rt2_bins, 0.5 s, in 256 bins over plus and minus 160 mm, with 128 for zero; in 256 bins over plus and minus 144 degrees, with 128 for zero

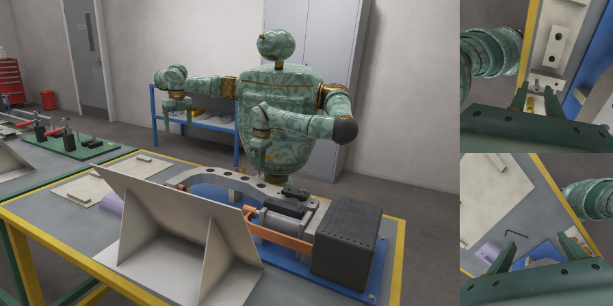R 418 -301 207, 0 0 -100, -87 50 0, 84. L 349 37 83, 0 0 -100, 100 -6 0, 32. Base. Camera 1356 419 545, -83 -43 -36, -46 89 2

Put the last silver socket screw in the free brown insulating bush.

0 128 128 128 128 128 128 61 128 128 127 128 128 128 255 128 128 128
